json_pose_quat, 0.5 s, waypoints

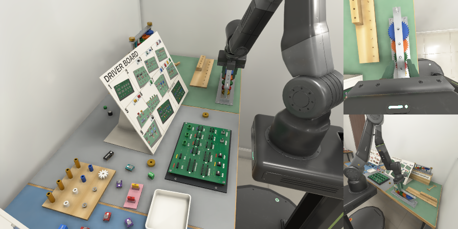R 287 -336 889, 0 -35 -94, -100 0 0, 34. Camera 305 602 1372, 20 -76 -62, -97 -26 1
{"arm": {"position": [0.287, -0.336, 0.889], "rotation": [0.125, 0.697, -0.695, 0.125], "gripper": 0.034}}

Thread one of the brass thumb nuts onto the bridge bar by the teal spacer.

{"arm": {"position": [0.309, -0.271, 0.931], "rotation": [0.068, 0.861, -0.492, 0.113]}}
